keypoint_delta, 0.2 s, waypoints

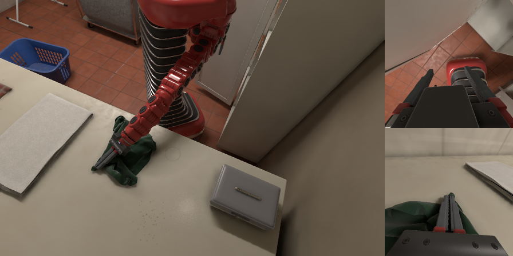R -287 833 309, -67 40 -63, -69 0 73, 2. L 335 1052 1437, 0 100 0, 38 0 -92, 80. Camera 1750, 10 84 53, 99 -12 0

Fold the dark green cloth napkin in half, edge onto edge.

R499498500502500498496500504 L500500500500500500500500500
